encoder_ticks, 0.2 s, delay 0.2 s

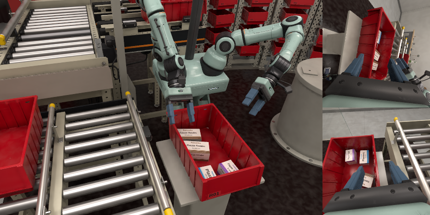R joints -28 3 -32 135 36 -20 122, 395 -249 217, 73 -8 -68, 2 -99 14, 71. L joints 59 46 79 119 133 -21 44, 394 51 210, 36 -73 -58, 1 -62 79, 70. Torso joints 280. Camera 1016 -524 787, -76 23 -60, 29 96 0
1727,2087,1682,3578,2455,1822,3432,71,2717,2574,2951,3397,3560,1808,2543,70,280

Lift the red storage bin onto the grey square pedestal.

1720,2078,1679,3580,2481,1823,3405,71,2722,2577,2958,3395,3563,1800,2539,70,280
